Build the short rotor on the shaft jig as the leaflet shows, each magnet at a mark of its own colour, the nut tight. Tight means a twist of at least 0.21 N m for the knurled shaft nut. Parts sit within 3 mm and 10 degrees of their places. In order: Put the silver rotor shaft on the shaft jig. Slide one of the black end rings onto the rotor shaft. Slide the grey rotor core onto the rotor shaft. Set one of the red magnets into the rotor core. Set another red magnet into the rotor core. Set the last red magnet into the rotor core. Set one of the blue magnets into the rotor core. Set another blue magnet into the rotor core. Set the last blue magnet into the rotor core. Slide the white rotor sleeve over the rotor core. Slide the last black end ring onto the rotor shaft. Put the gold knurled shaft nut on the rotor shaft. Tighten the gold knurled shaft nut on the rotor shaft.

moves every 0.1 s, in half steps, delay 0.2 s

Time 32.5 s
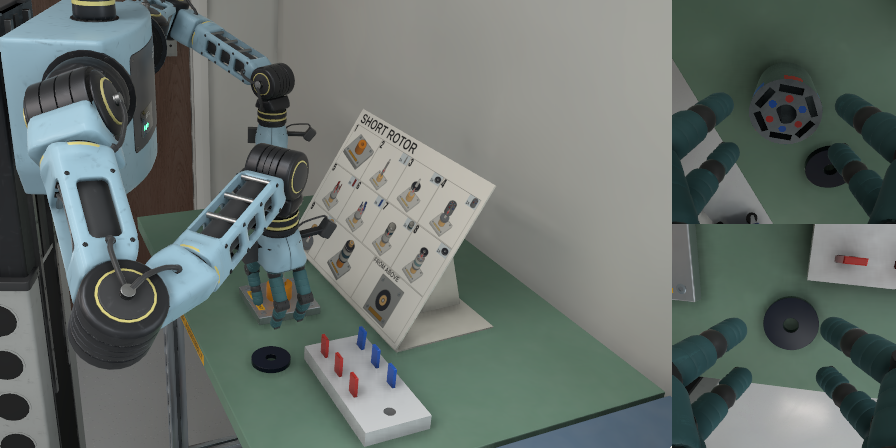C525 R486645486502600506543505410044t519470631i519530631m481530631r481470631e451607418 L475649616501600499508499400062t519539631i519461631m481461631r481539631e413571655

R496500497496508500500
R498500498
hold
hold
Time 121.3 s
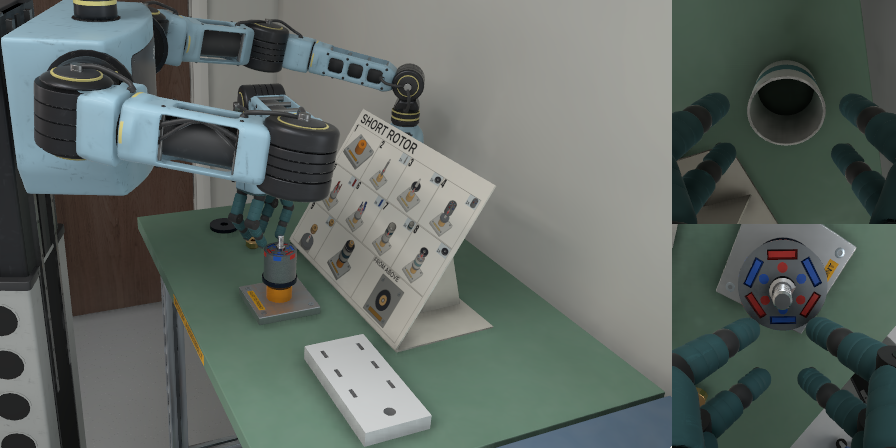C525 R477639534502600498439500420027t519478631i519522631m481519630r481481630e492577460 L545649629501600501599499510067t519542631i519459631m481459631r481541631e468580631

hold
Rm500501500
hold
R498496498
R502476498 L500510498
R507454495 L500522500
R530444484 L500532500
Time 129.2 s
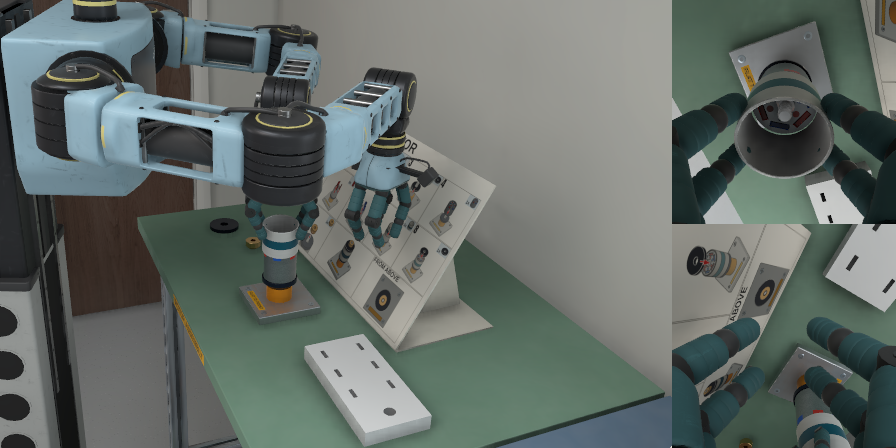C525 R524625513501600499440500420028t519478631i519522631m481522631r481479631e489571445 L487631527499599512599500510043t519530631i519470631m481470631r481531631e483576598

L497502510490500497500t499494499i501512497m501512497r501487497
L495504511484500498500i501512497m501511497r501487497
L495504509484500498500i501512498m501511498r501487498
L497506506488500499500i501511498m501511498r501488498
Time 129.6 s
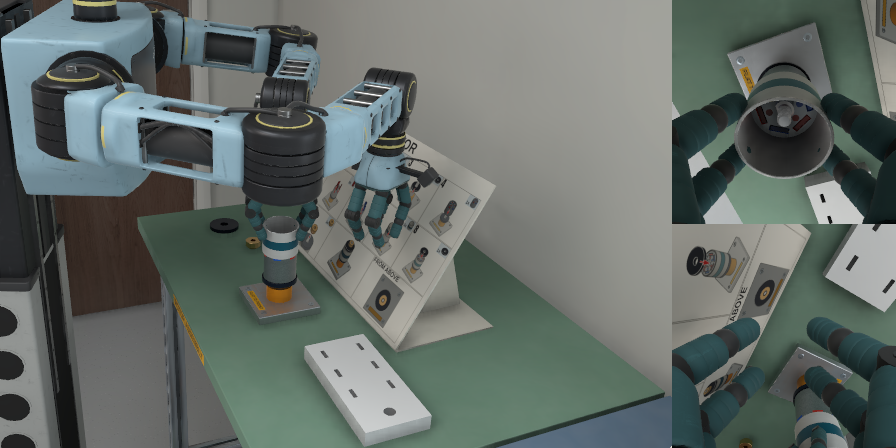C525 R524625513501600499440500420028t519478631i519522631m481522631r481479631e489571445 L487632528500600508599499510043t519530631i519470631m481470631r481531631e483577602

L498508502i501511498m501511498r501488498
Li501512498m501512498r501487497
Li501512498m501512498r501487497
Li501512498m501512498r501487498
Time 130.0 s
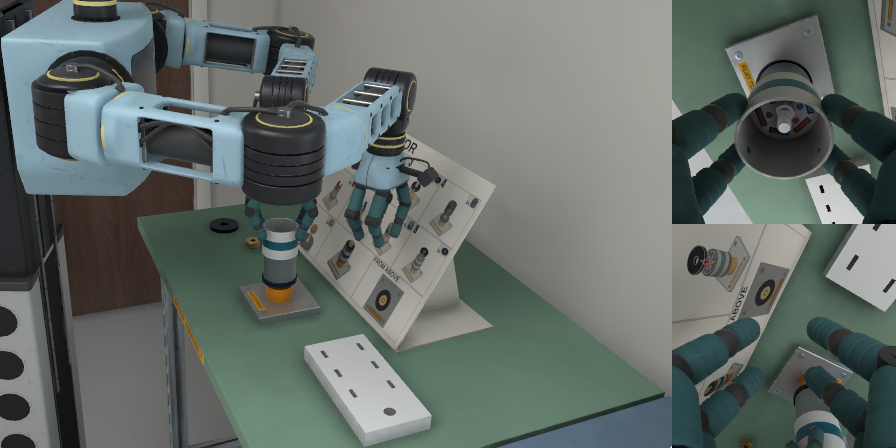C525 R524625513501600499440500420028t519478631i519522631m481522631r481479631e489571445 L487633529500600501600500510043t519530631i519470631m481470631r481531631e482579605

Li501512498m501512498r501488498
Li501512497m501512497r501488497
L498500502i501512497m501512497r501487497
L498510502i501511497m501512497r501487497
L496522500i501511498m501511498r501488498
L498532500i501511498m501511498r501488498
L498536500i501511498m501511498r501487498
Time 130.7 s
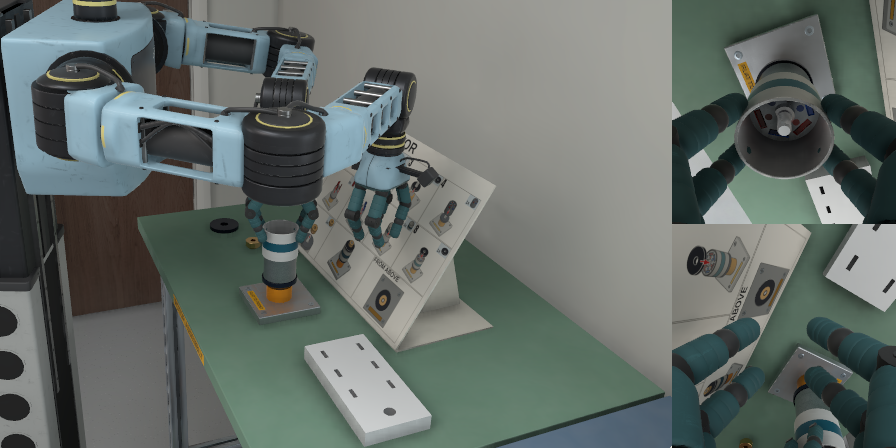C525 R524625513501600499440500420028t519478631i519522631m481522631r481479631e489571445 L487635529500600501600500510043t519530631i519470631m481470630r481531631e481579605

L498536500i501511498m501511498r501487498
L498532500i501511498m501511498r501487498
L498526500i501512498m501512498r501487497
L498520500t500496499i501509498m501509498r501490498
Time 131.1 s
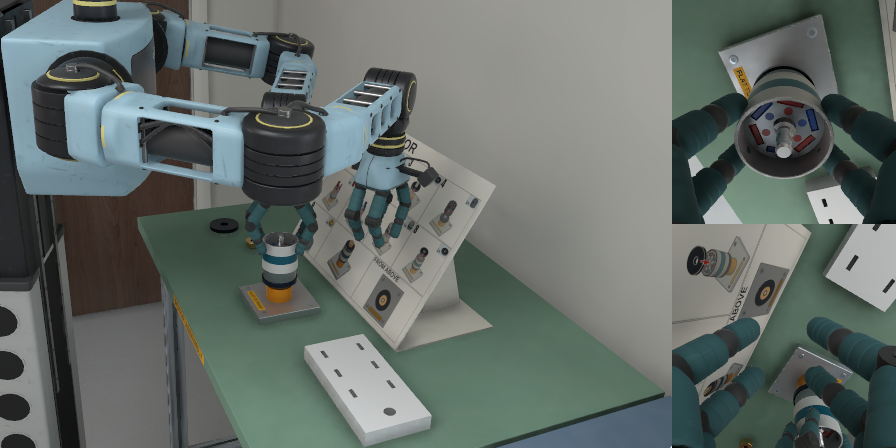C525 R524625513501600499440500420028t519478631i519522631m481522631r481479631e489571445 L487641529500600501599500510043t519530631i519470631m481470631r481531631e481582605

Lt500499500i500503500m500503500r500497500
Lt500501500i500499500m500499500r500501500
Lt500503500i500497500m500497500r500503500
L498500502t500505500i500495500m500495500r500505500
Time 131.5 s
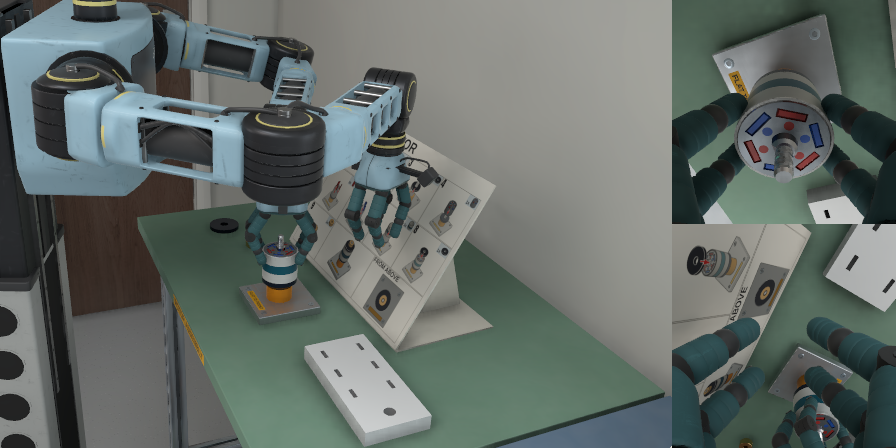C525 R524625513501600499440500420028t519478631i519522631m481522631r481479631e489571445 L487644529500600501599500510045t519530631i519470631m481469631r481532631e481583605

Lt500511500i500489500m500489500r500510500
Lt500509500m500491500r500508500
Lt500505500i500494500m500494500r500505500
Lm500498500
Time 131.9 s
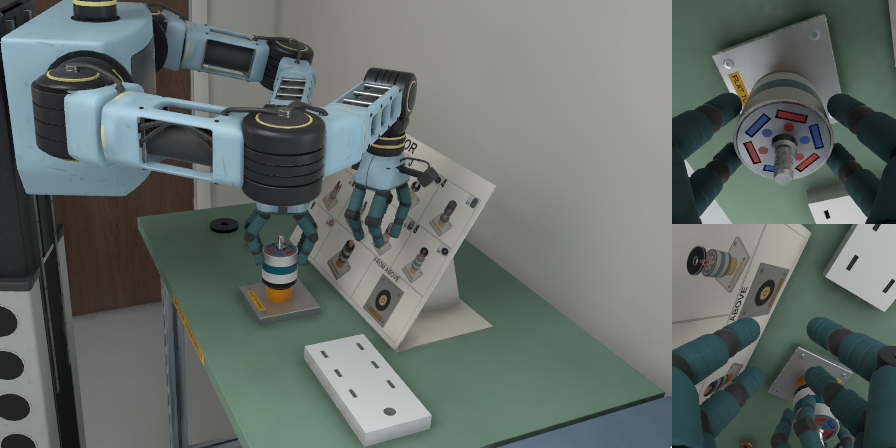C525 R524625513501600499440500420028t519478631i519522631m481522631r481479631e489571445 L487644529500600501599500510059t519538631i519463631m481462631r481538631e481583605

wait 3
R498496500 L498496500
R498486500e500482502 L498486500e500486498
R498470500e500466502 L498470500e500470498
R498452500e500450502 L498452500e500452498
